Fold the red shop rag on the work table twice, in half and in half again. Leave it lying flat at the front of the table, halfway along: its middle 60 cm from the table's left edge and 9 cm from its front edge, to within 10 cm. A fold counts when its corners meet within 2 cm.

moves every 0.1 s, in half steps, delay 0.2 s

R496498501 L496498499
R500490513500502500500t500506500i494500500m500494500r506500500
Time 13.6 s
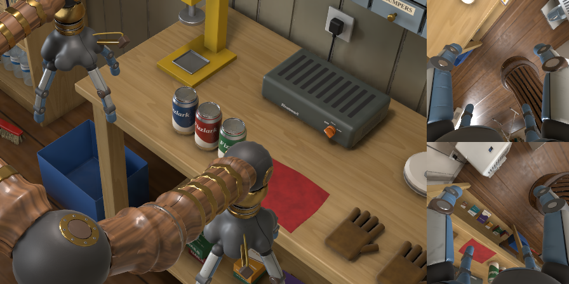C546 R521787440500600500426500568195t500390679i609500679m500609679r391500679e462673365 L433778549500600500574500433195t500610679i610500679m500390679r390500679e363714471

R505480531500508500500t500512500i489500500m500489500r511500500
R513466556500514500500t500511500i489500500m500489500r511500500
R518456580500518500500t500508500i489500500m500489500r511500500
R521448592498520499500t500505500i489500500m500489500r511500500e545488566
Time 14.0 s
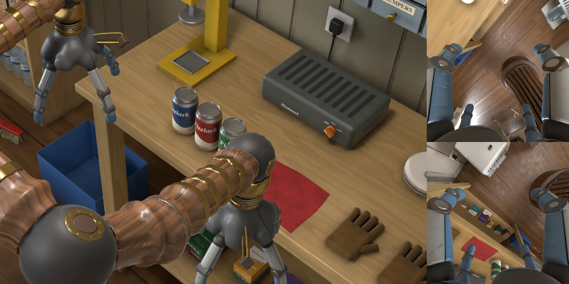C546 R522784445500600500429499571181t500400679i600500679m500600679r400500679e463673367 L433778549500600500574500433195t500610679i610500679m500390679r390500679e363714471

R520446596499520498500t500505500i489500500m500489500r511500500e546484570
R520446594501520498500t500506500i489500500m500489500r511500500e543484571 L496498501
R521448592500520500500t500507500i489500500m500489500r511500500
R521446592500520500500t500508500i489500500m500489500r511500500 L496498499
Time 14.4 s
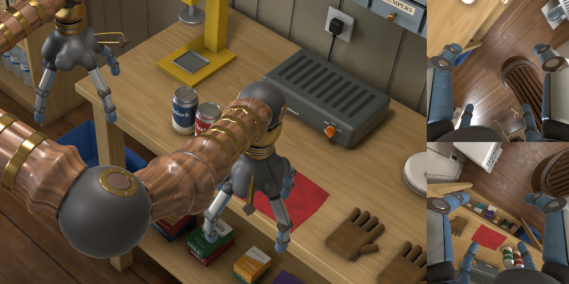C546 R528773465500600500441500581159t500408679i587500679m500587679r413500679e472670380 L433779549500600500574500433195t500610679i610500679m500390679r390500679e363714471

R521446592500522500500t500509500i489500500m500489500r511500500
R520448594502522499500t500509500i489500500m500489500r511500500e532482582
R520448594501520498500t500509500i488500500m500488500r512500500
R520446594501520498500t500509500i488500500m500488500r512500500
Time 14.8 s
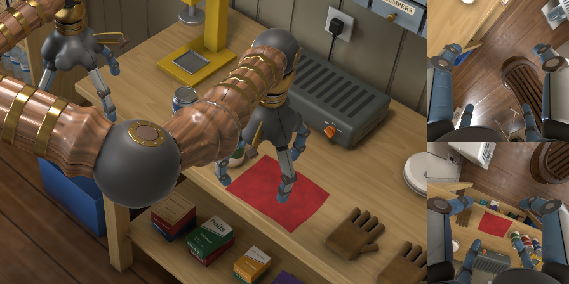C546 R533762486499600500456500590135t500419679i573500679m500573679r427500679e480667396 L433779549500600500574500433195t500610679i610500679m500390679r390500679e363714471

R520446594501520498500t500509500i488500500m500488500r512500500
R521446592500520500500t500511500i487500500m500487500r513500500e517476597
R521446592500522500500t500512500i487500500m500487500r513500500
R520446594501522498500t500512500i487500500m500487500r513500500
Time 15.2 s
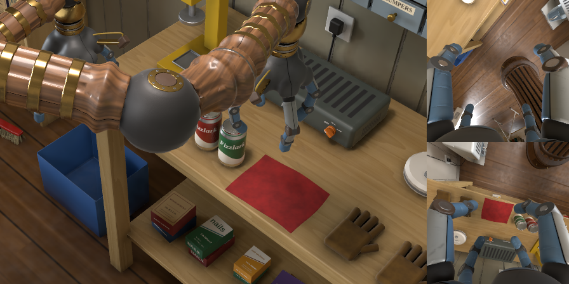C546 R538751507500600500471500596109t500431679i559500679m500559679r441500679e486663415 L433779549500600500574500433195t500610679i610500679m500390679r390500679e363714471

R521448592501520498500t500513500i487500500m500487500r513500500
R518454580501518498500t500513499i487500499m500487499r513500499e496476597
R510464559501514498500t500513499i494500499m500493499r507500499
R505476533t500513500i494500500m500494500r506500500
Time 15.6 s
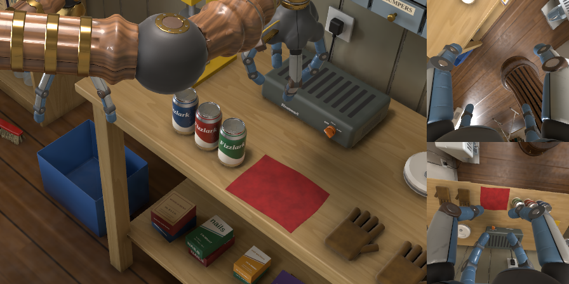C546 R544739527499600500487500599076t500447679i543500679m500543679r457500679e488657437 L433779549500600500574500433195t500610679i610500679m500390679r390500679e363714471

R499488510501502498500t500511500m500497500r503500500
Rt500502499i493500498m500493498r507500498
Rt500510495i481500492m500481492r519500492
Rt500502499i497500499m500497499r503500499
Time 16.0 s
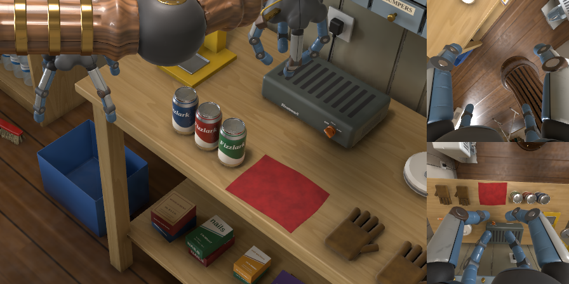C546 R545736534499600499492500600053t500463679i535500679m500535679r465500679e487654447 L433779549500600500574500433195t500610679i610500679m500390679r390500679e363714471

Rt500508498i492500497m500492497r508500497
R495498503t500512496i487500494m500487494r513500494
R493496502t500496502i508500503m500508503r492500503
Rt500493504i514500506m500514506r486500506
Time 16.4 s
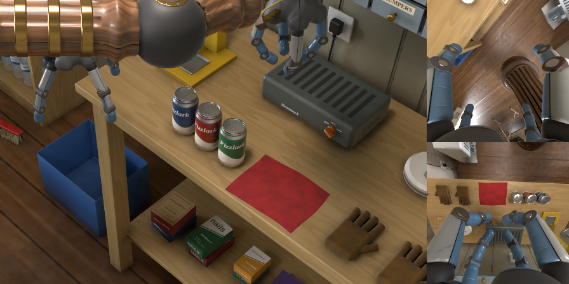C546 R546736534500600500492500600035t500470676i524500675m500524675r476500675e487654447 L433779549500600500574500433195t500610679i610500679m500390679r390500679e363714471

R494496498i515500506
hold
hold
Rm500501500r499500500
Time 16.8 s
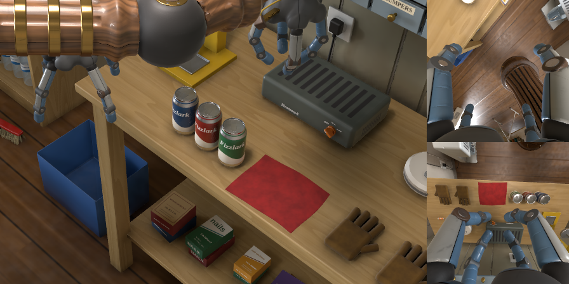C546 R545736534500600500492500600048t500466679i533500679m500533679r467500679e487654447 L433779549500600500574500433195t500610679i610500679m500390679r390500679e363714471

R496500501 L496502501
R496506501e497514510 L496508501e507506506
R494514498e498522508 L496514499e507514506
R496520499e497528510 L498520499e507520506
R496526499e498532512 L498528499e507526506
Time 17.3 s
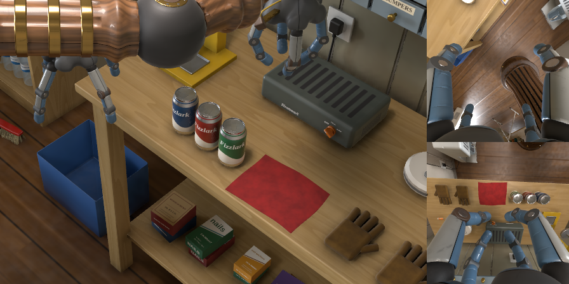C546 R545737534500600500492500600050t500465679i534500679m500535679r465500679e487655447 L433780549500600500574500433195t500610679i610500679m500390679r390500679e363715471

R496534501e499540510 L496536499e505534506
R496538501e497546510 L496540499e505538506
R496544499e497548512 L496546501e504540507
R496548499e497550512 L496548501e504542507
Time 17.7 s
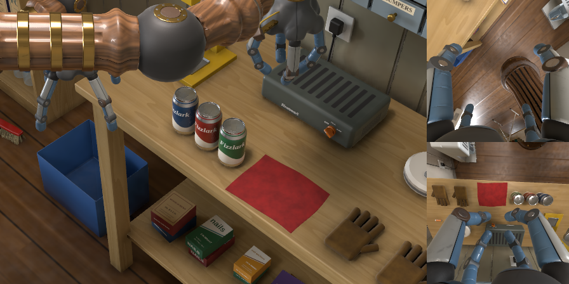C546 R545743534500600500492500600050t500465679i534500679m500535679r465500679e487662447 L433786549500600500574500433195t500610679i610500679m500390679r390500679e363721471

R496544499e497548510 L496546499e504542507
R496538501e497544510 L496540499e505538506
R496534499e499542510 L498536499e507536506
R496536499e499544510 L498536499e507538506
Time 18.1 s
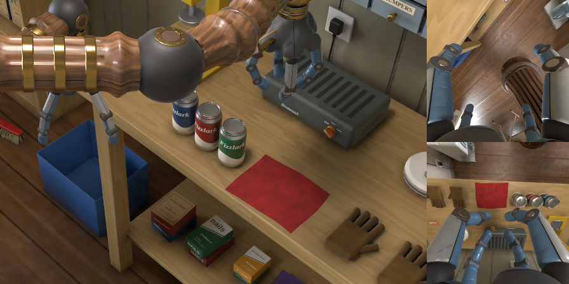C546 R545754534500600500492500600050t500465679i534500679m500535679r465500679e487672447 L433797549499600500574500433195t500610679i610500679m500390679r390500679e363731471

R496540499e497548510 L496542501e505540506
R496538501e497546510 L496540501e505538506
R496538501e499544510 L496540499e505538506
R496536499e499542510 L496538499e505538506
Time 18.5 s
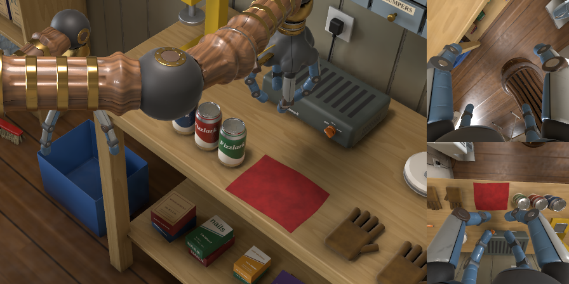C546 R545763534500600500492500600050t500465679i534500679m500535679r465500679e487681447 L433806549500600500574500433195t500610679i610500679m500390679r390500679e363740471

R496538499e497544510 L496540499e505538506
R496536499e497544510 L498538499e507536506
R496536501e497544510 L498536499e507536506
R496536501e499542510 L498536501e507536506
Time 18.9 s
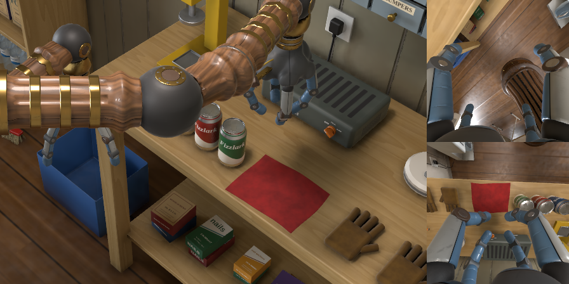C546 R545772534500600500492500600050t500465679i534500679m500535679r465500679e487690447 L433815549500600500574500433195t500610679i610500679m500390679r390500679e363749471

R496538499e497544510 L496540501e505538506
R496538499e497544510 L496540499e505538506
R496536499e497544510 L496538499e505538506
R496534499e499542510 L498536499e505538506
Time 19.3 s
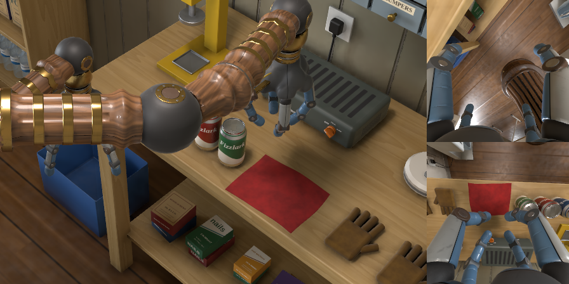C546 R545781534500600500492500600050t500465679i534500679m500535679r465500679e487699447 L433824549500600500574500433195t500610679i610500679m500390679r390500679e363758471

R496534499e499542510 L498536499e507538506
R498538501e497546510 L498538501e505538506
R498538501e497544510 L496538501e505538506
R496538499e497544510 L496538499e505538504
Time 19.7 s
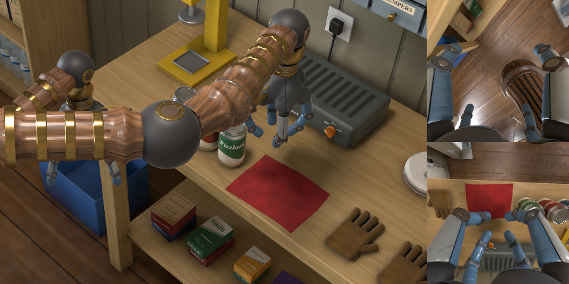C546 R545790534500600500492500600050t500465679i534500679m500535679r465500679e487708447 L433833549500600500574500433195t500610679i610500679m500390679r390500679e363767471

R496538499e498546508 L498540499e505538504
R496538499e498546508 L498540499e505540506
R496540499e497546510 L498542499e505540506
R496538501e497546510 L496540501e505540506
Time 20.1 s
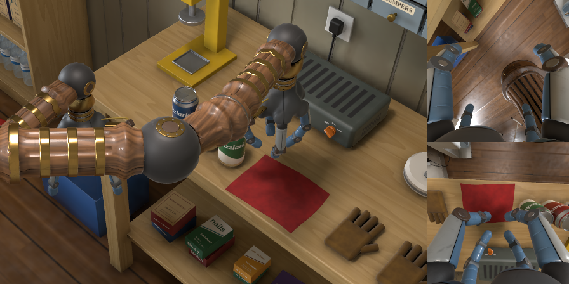C546 R545799534500600500492500600050t500465679i534500679m500535679r465500679e487717447 L433842549500600500574500433195t500610679i610500679m500390679r390500679e363776471

R496538501e497546510 L496540501e505540506
R498538499e497544510 L498540499e505540506
R498540499e498544508 L498540499e505540506
R496538499e498544508 L498538499e505540504
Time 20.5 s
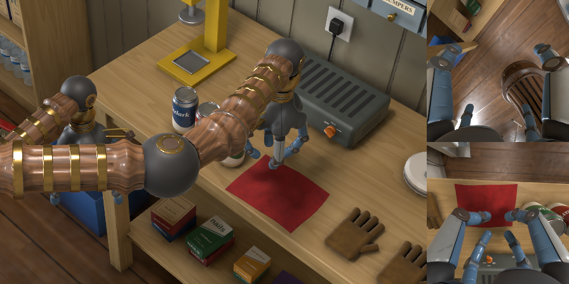C546 R545809534500600500492500600050t500465679i534500679m500535679r465500679e487726447 L433851549500600500574500433195t500610679i610500679m500390679r390500679e363786471

R496538499e498546508 L498540499e505540504
R496538499e498546508 L498540499e505540504
R496534501e500544508 L496534501e505538504
R498526501e500538508 L496526501e505534504
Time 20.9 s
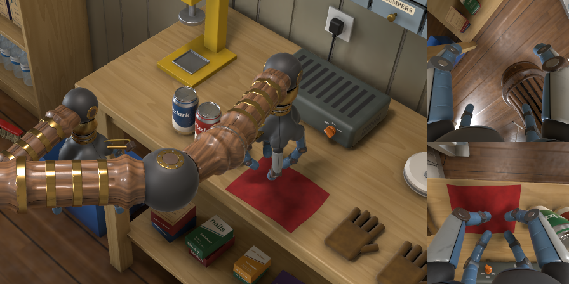C546 R545818534500600500492500600050t500465679i534500679m500535679r465500679e487736447 L433861549500600500574500433195t500610679i610500679m500390679r390500679e363795471

R498518499e500528508 L498520499e505524504
R496512499e498520508 L498514499e505514506
R496506499 L498508499
R496502501
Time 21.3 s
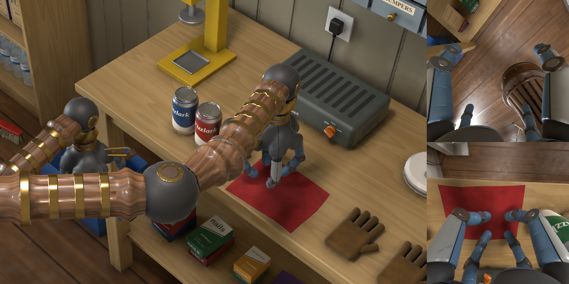C546 R545825534500600500492500600050t500465679i534500679m500535679r465500679e487743447 L433867549500600500574500433195t500610679i610500679m500390679r390500679e363803471

hold
hold
hold
hold
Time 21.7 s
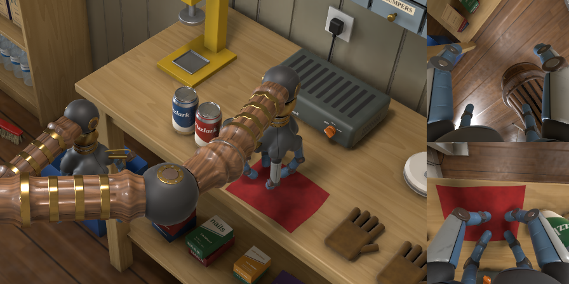C546 R545826534500600500492500600050t500465679i534500679m500535679r465500679e487744448 L433869549500600500574500433195t500610679i610500679m500390679r390500679e363804471

R497500497502500499500
R497502495
R495504494
R495506494
R497508495
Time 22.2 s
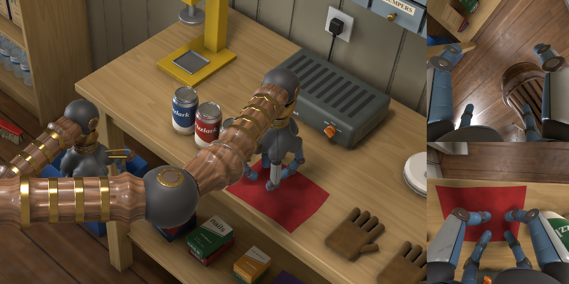C546 R545826534500600501492499600050t500465679i534500679m500535679r465500679e487744446 L433869549500600500574500433195t500610679i610500679m500390679r390500679e363804471

R497508495
R497508495
R497506497
R497506497
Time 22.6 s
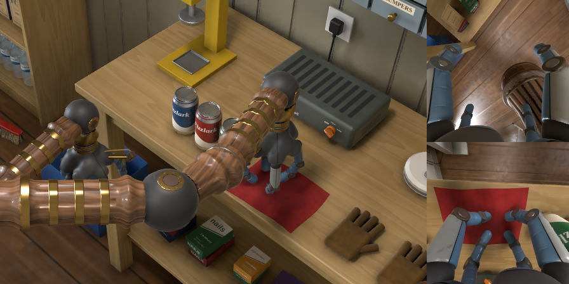C546 R545828533500600501492499600050t500465679i534500679m500535679r465500679e487746445 L433869549500600500574500433195t500610679i610500679m500390679r390500679e363804471

R496508499
R496510499
R496498499
hold
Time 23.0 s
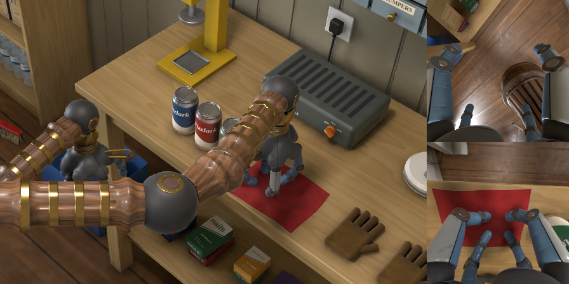C546 R545830532500600501492499600050t500465679i534500679m500535679r465500679e487747445 L433869549500600500574500433195t500610679i610500679m500390679r390500679e363804471

hold
hold
hold
hold
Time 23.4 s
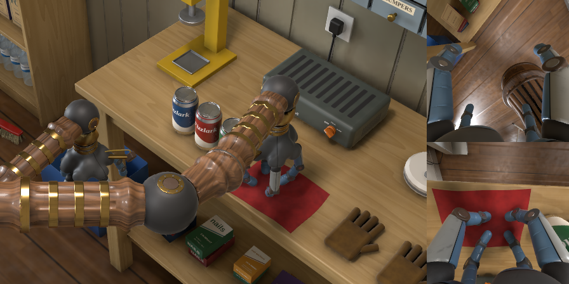C546 R545830532500600501492499600050t500465679i535500679m500535679r465500679e487747445 L433869549500600500574500433195t500610679i610500679m500390679r390500679e363804471

R497498497498494499500
R497498491498486499500
R496500486498476499500
R495500482500468500500i501500500
R495500482500466500500
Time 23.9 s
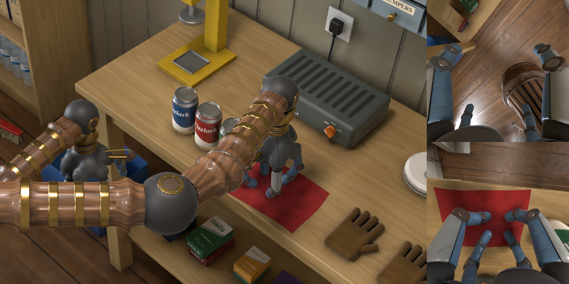C546 R545830531500600500484500599050t500465679i534500679m500535679r465500679e487747444 L433869549500600500574500433195t500610679i610500679m500390679r390500679e363804471

R497500482500466500500i501499500
R499500483498464499500e502498501
R500500485498464499500e501496502
R500500487500464500500e501504502
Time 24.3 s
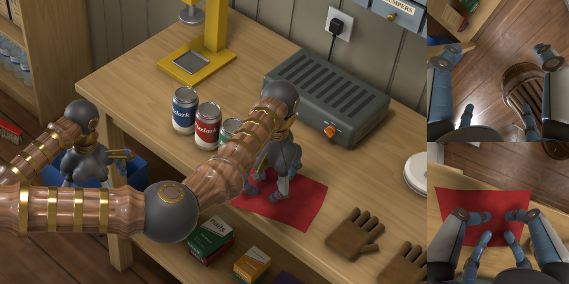C546 R545830527500600500459500591050t500465679i535501679m500535679r465500679e487747440 L433869549500600500574500433195t500610679i610500679m500390679r390500679e363804471

R501500490500464500500e501506504
R502500492500466500500e500500506
R502500494500466500500m501501500
R500500494498464499500
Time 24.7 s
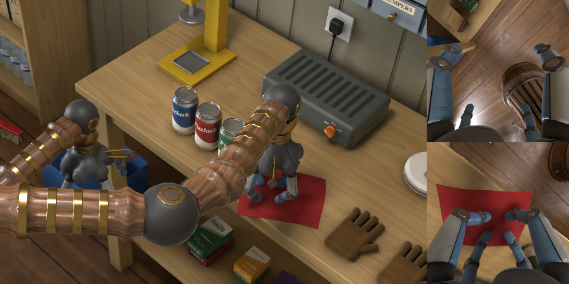C546 R546830525500600500436500577049t500466679i535500679m499535679r466500679e488746438 L433869549500600500574500433195t500610679i610500679m500390679r390500679e363804471

R497500495498464499500
R495500494500464500500i500500501m501500501
R492500491500464500500
R491500489500466500500r499501501
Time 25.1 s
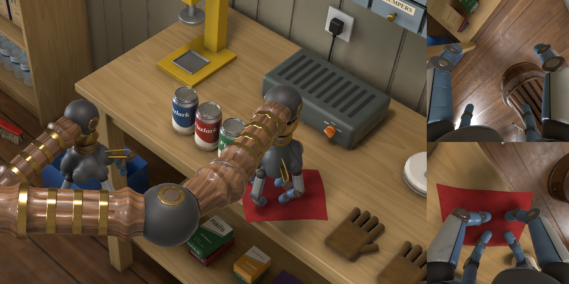C546 R546830524500600500418500557050t500466679i535500679m500535678r466499679e488746438 L433869549500600500574500433195t500610679i610500679m500390679r390500679e363804471

R489500488500466500500e502498494
R487500488498464499500m501501500r499501500
R486502485498464499500i501499500
R485502487500464500500
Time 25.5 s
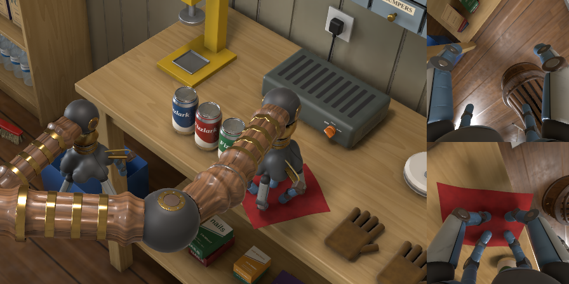C546 R545830521500600500405500533049t500466679i534501679m500534679r465499679e488746435 L433869549500600500574500433195t500610679i610500679m500390679r390500679e363804471

R487500488500464500500i502499500r500502500
R489500488500464500500i502499501r500502501
R491500489499466502500i502499501m501502501e499496496
R492500493499474502500i502499501e499498502
